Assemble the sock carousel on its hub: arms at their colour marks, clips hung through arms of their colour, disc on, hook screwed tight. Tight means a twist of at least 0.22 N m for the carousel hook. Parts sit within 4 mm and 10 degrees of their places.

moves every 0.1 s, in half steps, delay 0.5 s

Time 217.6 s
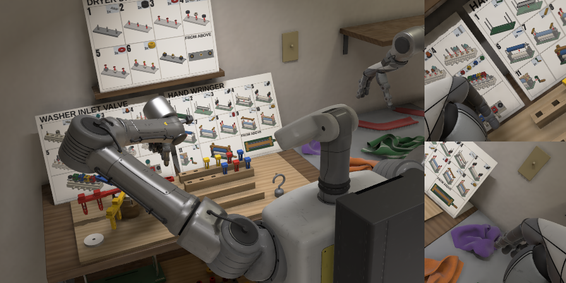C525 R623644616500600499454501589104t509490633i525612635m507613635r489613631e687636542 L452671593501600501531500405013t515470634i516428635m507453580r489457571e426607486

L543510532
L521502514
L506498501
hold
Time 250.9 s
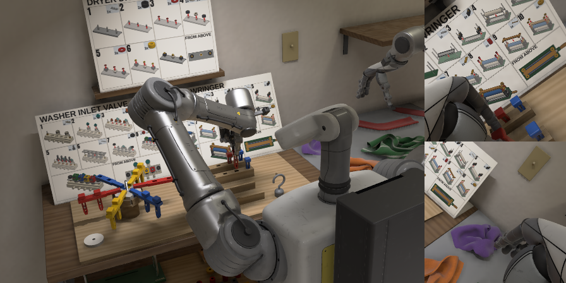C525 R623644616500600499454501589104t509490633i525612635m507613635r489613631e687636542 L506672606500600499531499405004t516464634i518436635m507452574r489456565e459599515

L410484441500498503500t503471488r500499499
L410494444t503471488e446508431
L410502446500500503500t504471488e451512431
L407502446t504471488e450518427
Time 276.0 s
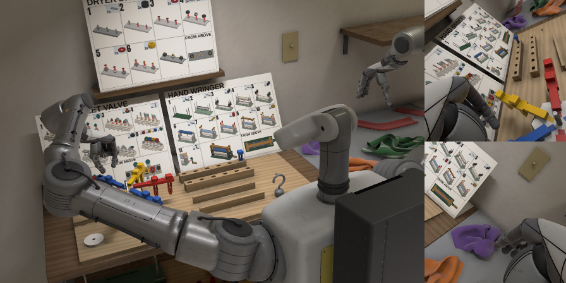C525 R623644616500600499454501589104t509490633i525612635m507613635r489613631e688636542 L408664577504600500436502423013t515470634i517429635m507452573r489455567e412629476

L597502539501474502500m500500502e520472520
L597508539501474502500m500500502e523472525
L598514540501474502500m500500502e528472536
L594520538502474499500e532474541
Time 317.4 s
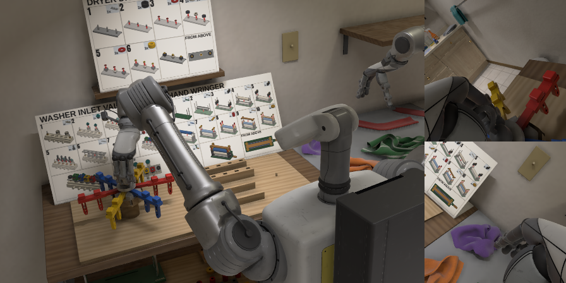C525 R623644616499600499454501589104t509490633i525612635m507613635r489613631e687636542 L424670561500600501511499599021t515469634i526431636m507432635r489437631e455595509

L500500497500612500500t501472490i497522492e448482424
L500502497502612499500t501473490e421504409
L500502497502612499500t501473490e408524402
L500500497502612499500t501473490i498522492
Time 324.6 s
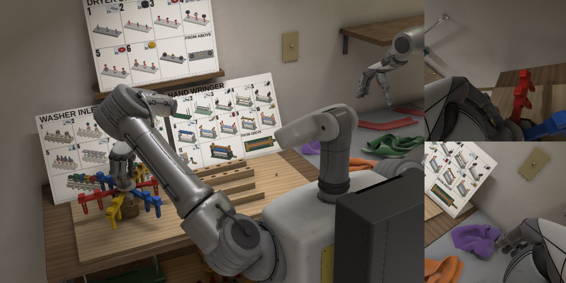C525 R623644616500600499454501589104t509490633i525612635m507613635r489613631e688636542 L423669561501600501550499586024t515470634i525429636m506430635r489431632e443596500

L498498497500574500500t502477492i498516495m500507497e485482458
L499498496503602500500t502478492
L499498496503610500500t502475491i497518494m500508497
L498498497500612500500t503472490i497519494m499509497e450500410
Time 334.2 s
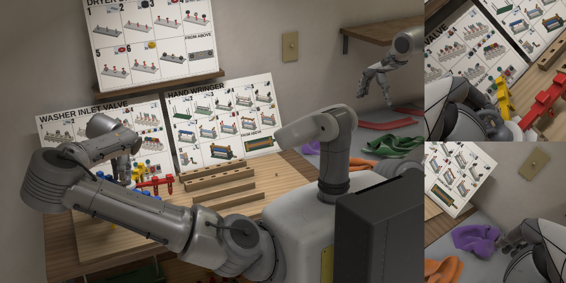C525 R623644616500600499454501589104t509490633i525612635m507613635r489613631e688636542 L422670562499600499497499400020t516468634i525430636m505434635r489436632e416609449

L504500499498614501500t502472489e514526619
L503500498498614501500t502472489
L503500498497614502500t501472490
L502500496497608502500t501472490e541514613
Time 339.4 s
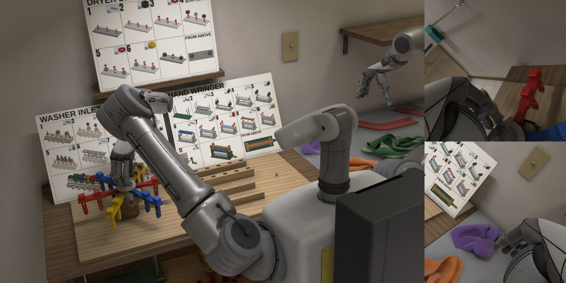C525 R623644616500600499454501589104t509490633i525612635m507613635r489613631e687636542 L424669561500600501534499594035t514475634i525424636m506423635r489424632e444597502

Lt503473492i498515495m500507497
Lt504465487i498520493m500510496
Lt504466487
Lt503467488
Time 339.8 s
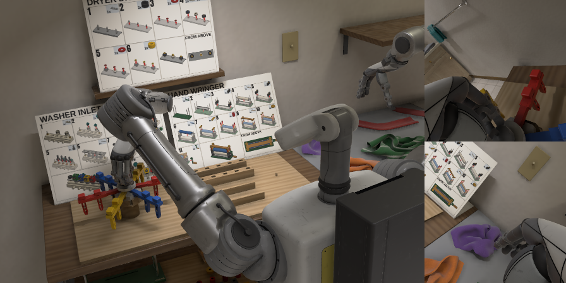C525 R623644616499600499454501589104t509490633i525612635m507613635r489613631e688636542 L424669561500600500533500594025t515472635i525429636m506432636r489434632e445598502

Lt503468488
Lt503469488
L499496498502500499500t503470489
Lt503471490i496519494m499508497
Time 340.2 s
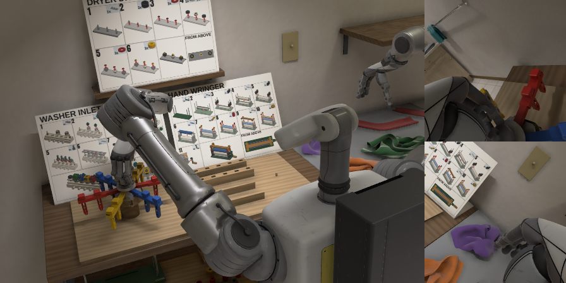C525 R623644616500600499454501589104t509490633i525612635m507613635r489613631e687636542 L424670561500600500533500594020t515468634i526430636m507434635r489438632e445598503

L500498497t503472490i496518494
Lt502473491m500508497
L499498496500510500500t502474491i498518494
L498498497500548500500t502475491m500507497
L498496497500586500500t502475491
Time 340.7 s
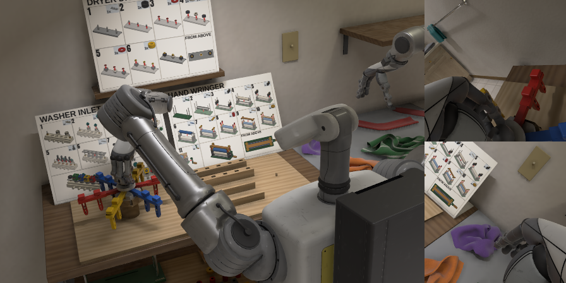C525 R623644616500600499454501589104t509490633i525612635m507613635r489613631e687636542 L424669561500600501533499594020t516468634i526430636m507434635r489438632e445598503

L499498496500604500500t502475491e475476439
L499498496501608502500t502475491
L498498497503608500500t502475491
L498498497502608499500t502475491e450504410
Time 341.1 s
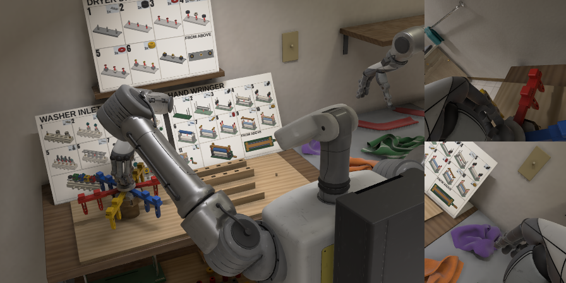C525 R623644616500600499454501589104t509490633i525612635m507613635r489613631e687636542 L424670561500600500540499592020t515468634i525430636m506434635r489438632e444598502

L499498498502608499500t502475491
L500498500502608499500t502475491
L499500498502606499500t502475491e446538402
L500500497502608499500t501475491
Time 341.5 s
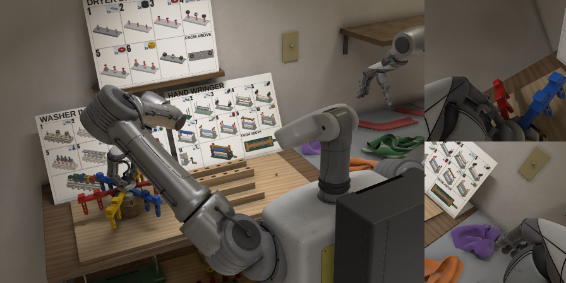C525 R623644616499600499454501589104t509490633i525612635m507613635r489613631e687636542 L423669561500600500592500538020t516468634i526430636m506434635r489438632e439593490

L502500499502608499500t501475491
L502500499500606497500t501475491e470540432
L502502499500600497500t501474491
L502500499503592498500t501474491
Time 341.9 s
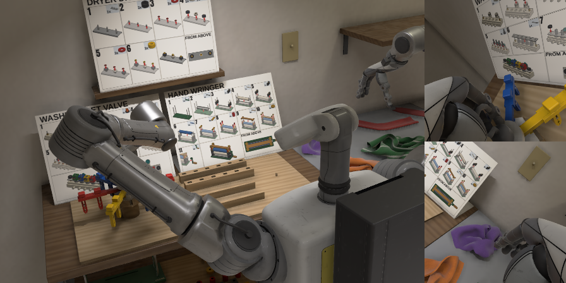C525 R623644616499600499454501589104t509490633i525612635m507613635r489613631e687636542 L423669561500600499592500460020t516468634i526430636m506434635r489438632e427596470

L502502499502590499500t501474491e481534495
L502502499500590500500t501474491e473552514
L502502499497594500500t501474491e472558535
L503500498499600498500t501474491i497519494
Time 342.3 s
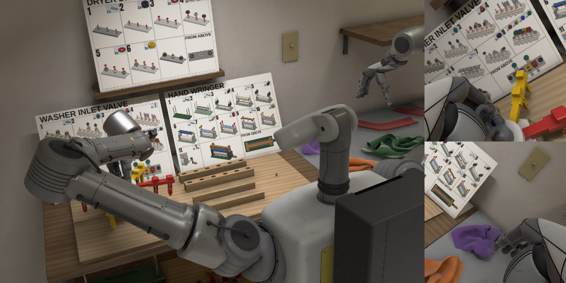C525 R623644616500600499454501589104t509490633i525612635m507613635r489613631e687636542 L422669561499600498536499407020t516468634i525430636m506434635r489438632e419605452

L504500499499604498500t501474491
L505500496499606498500t501474491
L505500496497608500500t501474491e507530606
L503500498498608501500t501474491i498518494
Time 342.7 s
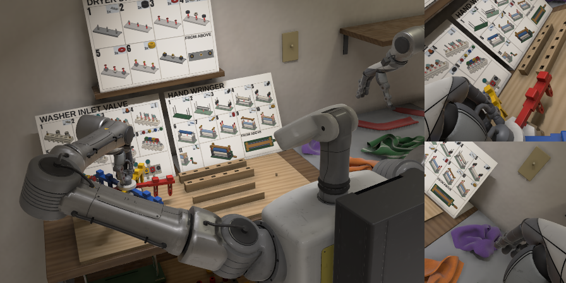C525 R623644616500600499454501589104t509490633i525612635m507613635r489613631e688636542 L422669562498600500470499405020t516468634i525430636m506434635r489438632e414613449

L502500496498608501500t500474491e526522617
L502502496497608502500t500475491e537514616
L502502496495604504500t500475491e544506608
L502500496495588504500t500475491m501506498e544492585
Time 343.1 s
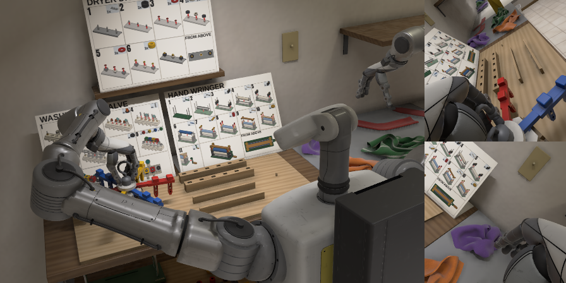C525 R623644616500600499454501589104t509490633i525612635m507613635r489613631e688636542 L423669562499600501412500452020t516468634i525430636m506434635r489438632e411622463

L502500496497576502500t500474491e559450568
L501498494498562504500t500482495i498511497m500504499e567428556
L501496494497534505500t500495499i500502500m499500500
L499496496498512504500t500499500i500499500m499499500e522484518
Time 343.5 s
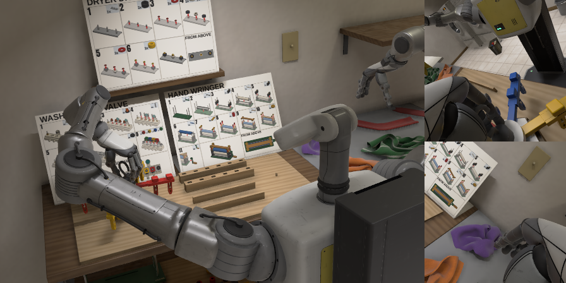C525 R623644616500600499454501589104t509490633i525612635m507613635r489613631e688636542 L424670562500600503405499530020t515468634i525430636m506434635r489438632e416626485

L496498495t500499500i500499500m500499500r500499500
Lt500499500i500498500m500498500r500498500
Lt500499499m500498500r500498500
Lt500502499i500496500m500496500r500496500
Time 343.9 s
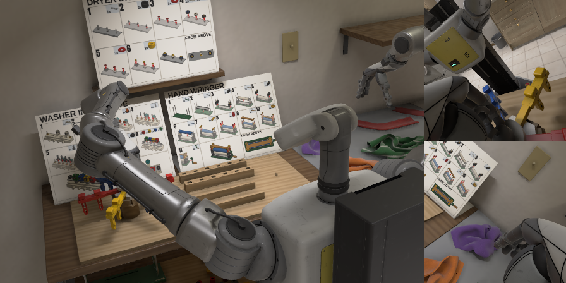C525 R623644616500600499454501589104t509490633i525612635m507613635r489613631e688636542 L424670562501600502431499573021t515470635i525431636m506435635r489438632e427618499

Lt499505499i500494500m500492500r500491500
Lt499508499i500492500m500489500r500488500
Lt499505499r500490500
Lt500502500i499498499r500492500
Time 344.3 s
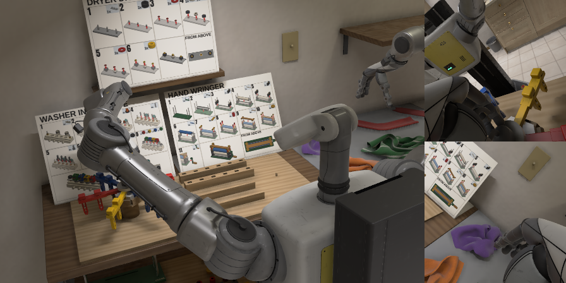C525 R623644616500600499454501589104t509490633i525612635m507613635r489613631e688636542 L424670562501600502433499574025t515472635i525429636m506433635r489436632e429616500

L498500497m501499500
hold
Lt500499500
hold
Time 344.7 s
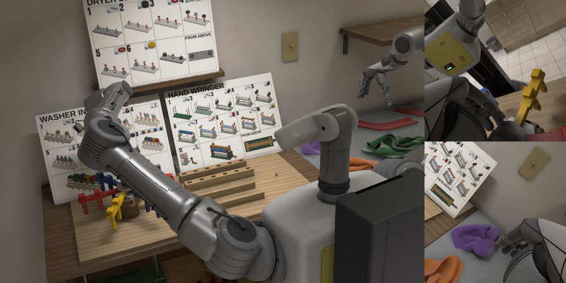C525 R623644616500600499454501589104t509490633i525612635m507613635r489613631e688636542 L424670562500600501433499574040t514478634i525421636m506423635r489425632e429615500

hold
L499500496500456500500
L499500496500410500500e475492456
L495500494502394499500e459498428
L496498495502392499500e443518405
L496496495502392499500e439530393
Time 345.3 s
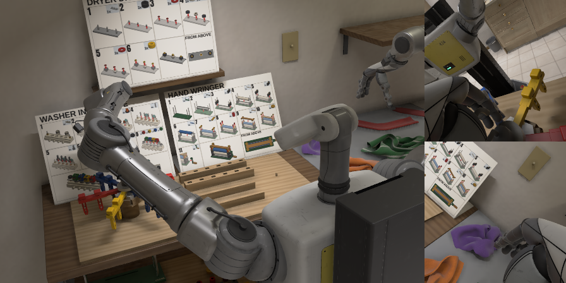C525 R623644616500600499454501589104t509490633i525612635m507613635r489613631e688636542 L424670562500600501433499574042t514478634i524421635m507421635r489419632e429616500

L498496497503392498500
L499496498504392499500
L500494497504392499500e494470398
L502494496504392499500
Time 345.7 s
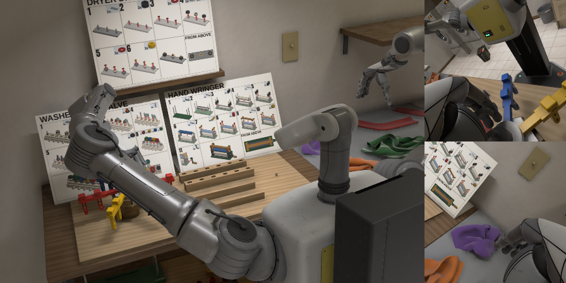C525 R623644616499600499454501589104t509490633i525612635m507613635r489613631e687636542 L423670562498600500403498522042t514478634i524421635m507421635r489419632e424614491

L502496496504396499500e516456424
L500498497504402499500
L502498499504410499500
L504496499506416501500
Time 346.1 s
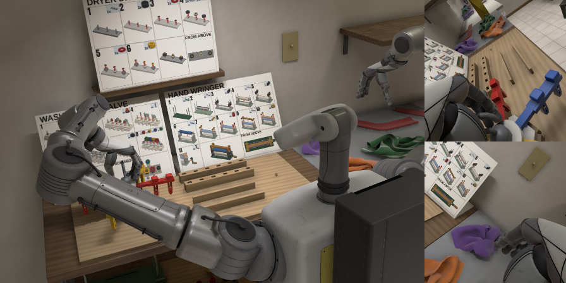C525 R623644616500600499454501589104t509490633i525612635m507613635r489613631e688636542 L423670562498600498416497446042t514478634i524421635m507421635r489419632e415616469

L505498496504418502500e513478494
L505500496501418502500e493508508
L500500497501408502500e485524527
L499498498503400500500
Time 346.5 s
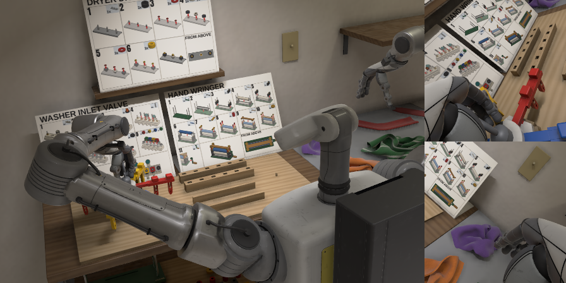C525 R623644616500600499454501589104t509490633i525612635m507613635r489613631e687636542 L422670562499600498476498403042t514478634i524421635m507421635r489419632e418607452

L500498500503396500500
L502498499500394503500
L502498499498392501500
L502498499498392501500e557464608
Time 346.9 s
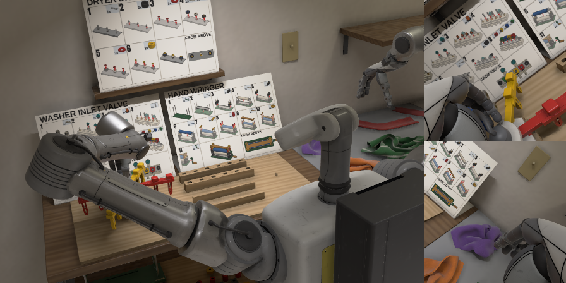C525 R623644616500600499454501589104t509490633i525612635m507613635r489613631e687636542 L423670561500600499537499407042t514478634i524421635m507421635r489419632e420602450

L500498497498394501500
L500496497498394501500e559484604
L500498497497394500500
L500498497497392500500e560500595
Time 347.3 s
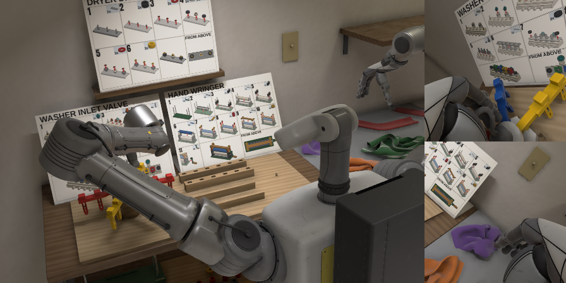C525 R623644616500600499454501589104t509490633i525612635m507613635r489613631e687636542 L423670561501600500592499460042t514478634i524421635m507421635r489419632e423600463

L500500497497392500500
L503496500498398501500t500499500m500501500r500502500
L502498499497434500500t501496500i500504500m500505500r500506500
Lt501493500i500507500m500508500r500509500
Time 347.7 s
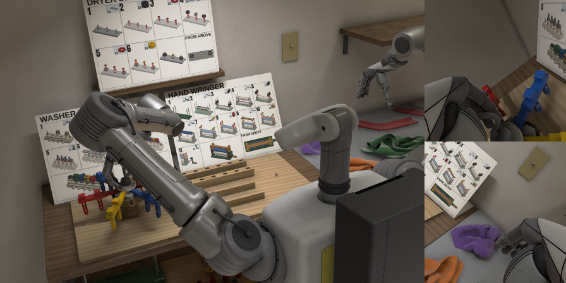C525 R623644616500600499454501589104t509490633i525612635m507613635r489613631e687636542 L423670561501600502593498537042t514478634i524421635m507421635r489419632e434594483

Lt502490500i500510500m500510500r500510500
L499498496500500500500t502490500i500510500m500510500
Lt500497500m500505500r500506499
Lt500496499i500501499m500501499
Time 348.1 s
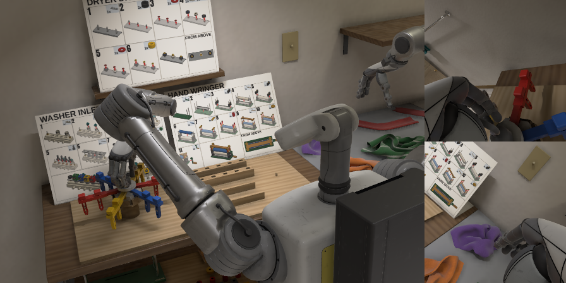C525 R623644616500600499454501589104t509490633i525612635m507613635r489613631e687636542 L423669562500600502542498591041t514478634i524421635m507421635r489421632e443596500

Lt501484495i499507497m499503497
Lt503472490i498513495m499507496
Lt503470489i498516495m499509497
Lt503471489i498517494m500510496
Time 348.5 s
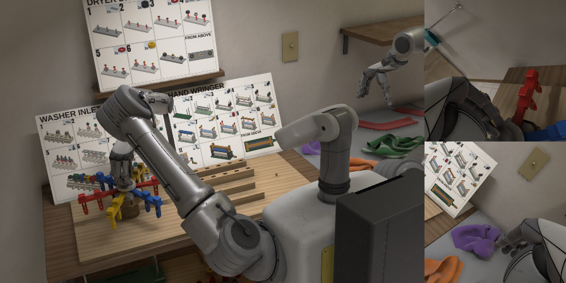C525 R623644616499600499454501589104t509490633i525612635m507613635r489613631e688636542 L423669561500600501538499592024t515471635i525430636m507431636r489432632e444597502

L499498496500528500500t503472489r500501500
L499498496500572500500t501480494i499513497m500507498e490480465
L498498494500600500500t501478493i498514496m500508497
L498498494501610502500t502475491i498516495m500509497
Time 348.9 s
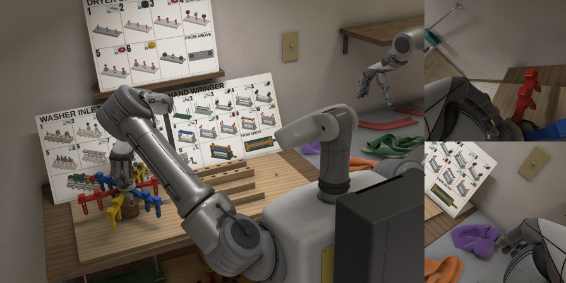C525 R623644616500600499454501589104t509490633i525612635m507613635r489613631e687636542 L423670561500600501538499592022t516468634i525430635m506431635r489434631e444598502

L499500496501612502500t502472489i498517494m500510496e454492416
L499500496500612500500t502472489
L499500496500612500500t502472489e445514404
L499500496502612499500t502472490
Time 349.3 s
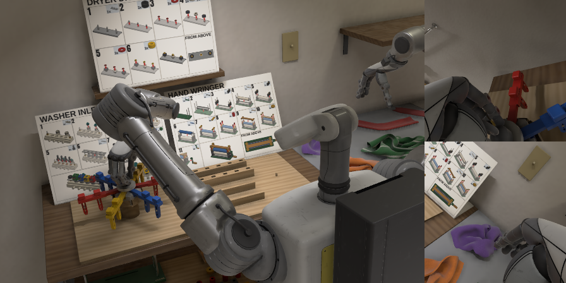C525 R623644616499600499454501589104t509490633i525612635m507613635r489613631e687636542 L423669561501600500567499574022t516468634i525430635m506431635r489435631e443595498

L499500496502610499500t502473490i497518494
L499500496502612499500t502473490e449546403
L500500497502612499500t502473490
L500498497502612499500t502473490
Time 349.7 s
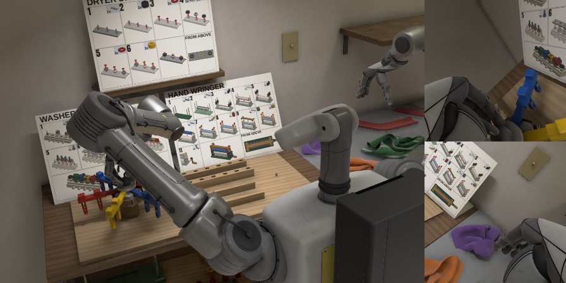C525 R623644616499600499454501589104t509490633i525612635m507613635r489613631e687636542 L423670561500600499600500501021t516468633i525430635m506431635r489435631e434593481

L499498498503606498500t502473490e480532452
L499500498503596498500t501473490
L499500498502592499500t501473490e480538498
L500498500500592500500t501473490e468560518
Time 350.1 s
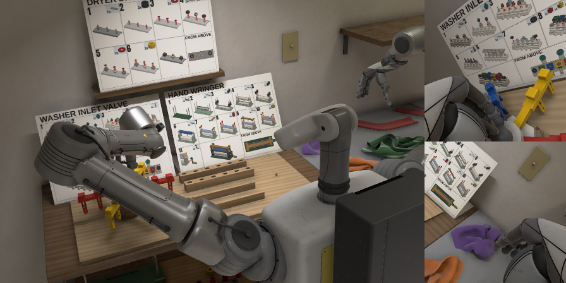C525 R623644616499600499454501589104t509490633i525612635m507613635r489613631e687636542 L423670561499600498568499427021t516467633i525430635m506431635r489435631e422600460

L500498500500596500500t501473490
L500500497500600497500t501473490
L502500499500608497500t501473490
L502500499499612498500t501473490
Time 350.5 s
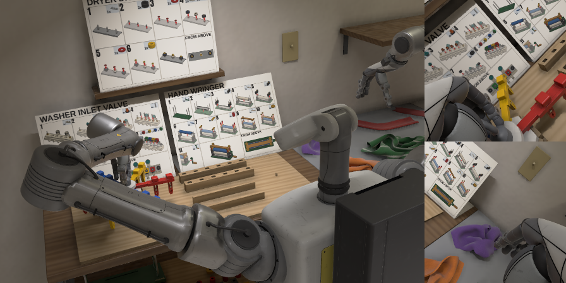C525 R623644616500600499454501589104t509490633i525612635m507613635r489613631e687636542 L422670561499600499500499400021t516468633i524430635m506431635r489435631e417607449

L503500498500608500500t501473490
L503500498499574498500t501473490
L503502498497532500500t501473490
L502502496t500473490
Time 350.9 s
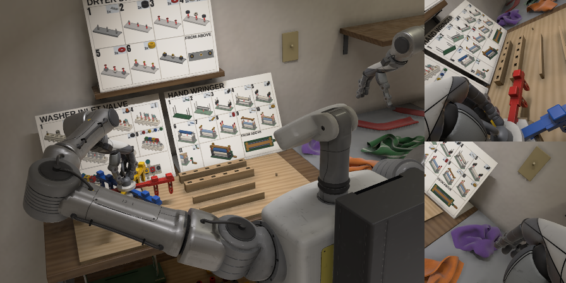C525 R623644616500600499454501589104t509490633i525612635m507613635r489613631e688636542 L422669562498600500434499425021t516468633i524430635m506431635r489435631e412618455

Lt500472490
Lt500472490
Lt500472490
L500502497498508501500t500472490
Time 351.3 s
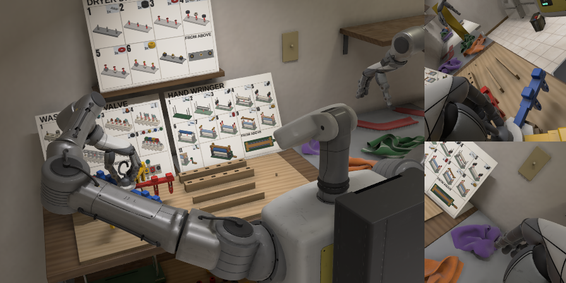C525 R623644616500600499454501589104t509490633i525612635m507613635r489613631e688636542 L423669562500600502402500480021t516468634i524431635m506432635r489435631e412625473

L500502497498520501500t500472490
L500502497498526501500t500472490
L500502497498526501500t500472490
L500502497498524501500t500472490
L500502497498526501500t500472490
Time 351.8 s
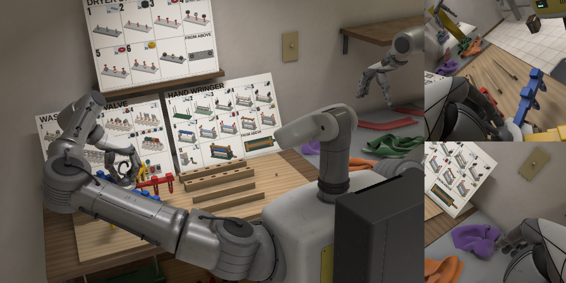C525 R623644616500600499454501589104t509490633i525612635m507613635r489613631e688636542 L423669562499600501402500481021t516468634i524431635m506432635r489435631e412625475

L499504498498526501500t499472490
L499504498498526501500t499472490
L500502497498526501500t499473490
L499502496498526501500t499473490
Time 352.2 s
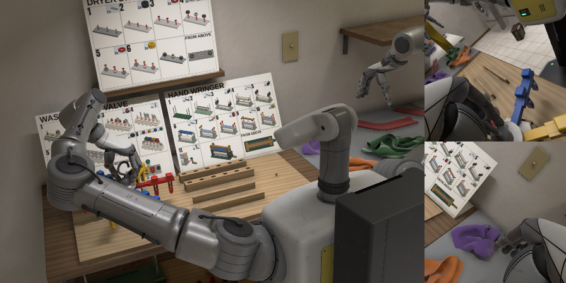C525 R623644616500600499454501589104t509490633i525612635m507613635r489613631e688636542 L423669562499600502400499497021t516468634i524431635m506432635r489435631e413626479

L498502497497526502500t499473490
L499502498497526502500t499473490
L500504497498526501500t499473490
L499502496498526501500t499473490
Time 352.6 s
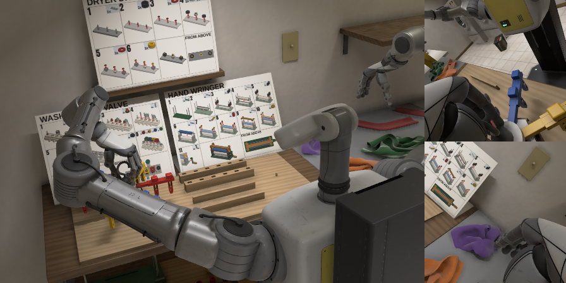C525 R623644616500600499454501589104t509490633i525612635m507613635r489613631e688636542 L423669562500600502401499516021t516468634i524431635m506432635r489435631e415628485

L499502496500526503500t499473490
L500504497498528504500t499473490
L498502497497528502500t498473490
L498502497498526501500t498473490
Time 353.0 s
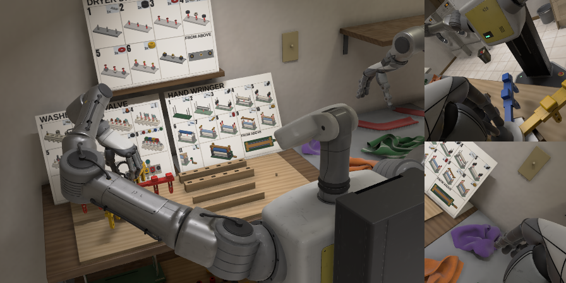C525 R623644616500600499454501589104t509490633i525612635m507613635r489613631e688636542 L423669562500600502406499535021t516468634i524431635m506432635r489435631e417629490

L499502496500526503500t498473490
L498502497500526503500t498473490m501508497
L498502497497526502500t498473490
L498500497497526502500t498473490i499518493
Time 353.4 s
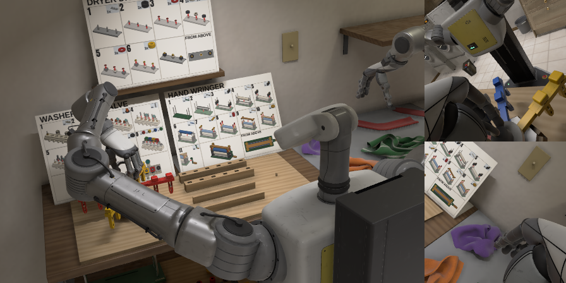C525 R623644616500600499454501589104t509490633i525612635m507613635r489613631e688636542 L423669562500600502415499553021t516468634i524431635m506432635r489435631e419629494

L498500497500526503500t498473490
L499502496500526503500t498473490
L496500495500522503500t498473490
L498500497498516504500t498473490i497517494
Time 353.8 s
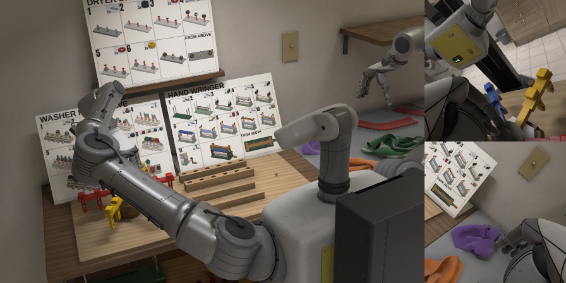C525 R623644616500600499454501589104t509490633i525612635m507613635r489613631e688636542 L423669562501600503427499568021t516468634i524430635m506432635r489435631e424621498

L498502497498512504500t498473490
L496502495498510501500t498473490
L496500495498510501500t498473490
L498500497500510503500t498473490
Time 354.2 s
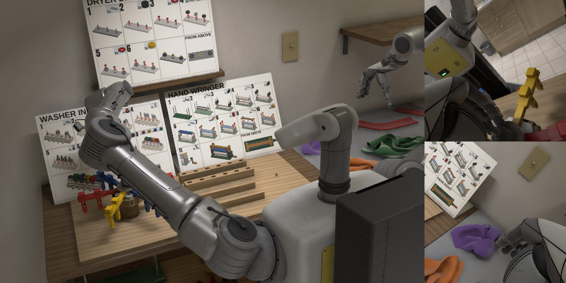C525 R623644616500600499454501589104t509490633i525612635m507613635r489613631e688636542 L423669562501600502441499581020t516468634i526431635m507432635r489435631e430615501

L499500496500510503500t498473490
L498502494500510503500t497473490
L496502495498510504500t497473490
L496500495498510504500t497473490
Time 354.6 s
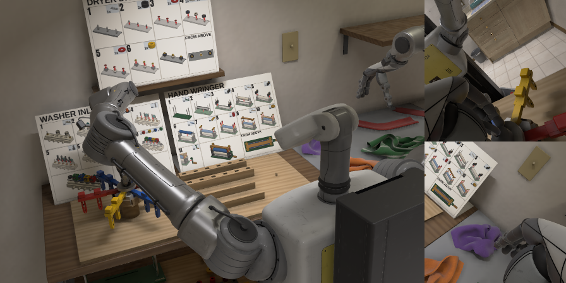C525 R623644616500600499454501589104t509490633i525612635m507613635r489613631e688636542 L423669562501600502448499586021t516468634i525431635m507432635r489435631e433613503

L496500495498510501500t497474490
L496502495498510501500t496480493i499515495m500505498
L496500495500516503500t495485496i499512496m500504499
L496500495500522503500t495491497i499508497m500502499
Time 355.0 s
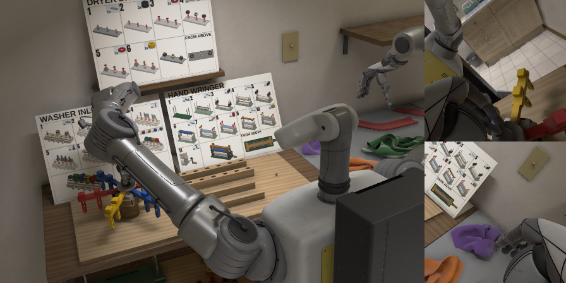C525 R623644616500600499454501589104t509490633i525612635m507613635r489613631e688636542 L423669562501600502454499589020t516468633i524431635m507433635r489435631e434612503

L496502495500526503500t497496499i499505498m500501499
L496500495498526504500t497496499i499504499
L496500495498518504500t497496499m500500501
L498500497500508503500t497495499
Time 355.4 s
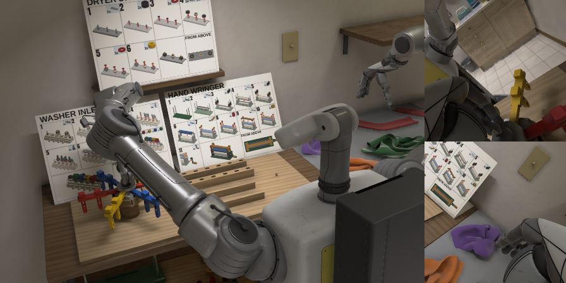C525 R623644616500600499454501589104t509490633i525612635m507613635r489613631e688636542 L423669562502600502460499592020t516468633i525431635m507433635r489435631e435610504

Lt497494499
Lt497494499i500504499
L499500498500500500500t498495499i500503499
L498500497t499498500i500501500
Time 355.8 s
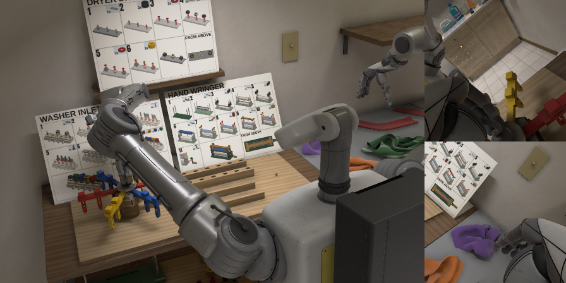C525 R623644616500600499454501589104t509490633i525612635m507613635r489613631e688636542 L423669562502600502476499597021t515469634i524431635m507433634r489435631e436609504

L495502497498500504500t500501500i499500500e513496510
L495500497m500499500r500499500e516492510
Lt500501500i500499500r500498500e512496509
Lt500501500i500499500m500498500r500498500
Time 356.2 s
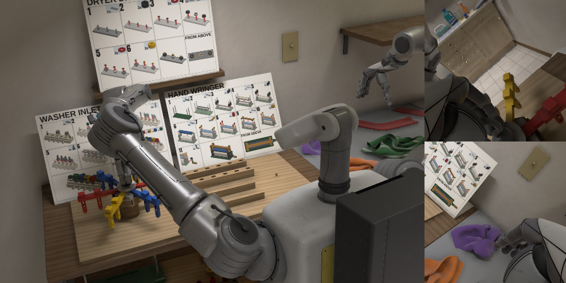C525 R623644616500600499454501589104t509490633i525612635m507613635r489613631e688636542 L423669561502600502480498598022t515469634i524431635m506433635r489435631e436609504

Lt500503500i500497500m500497500r500497500
Lt499507500i500493500m500491500r500493500
Lt499507500i501492500m500488500r500489500
Lt499504500i501495500m500491500r500489500
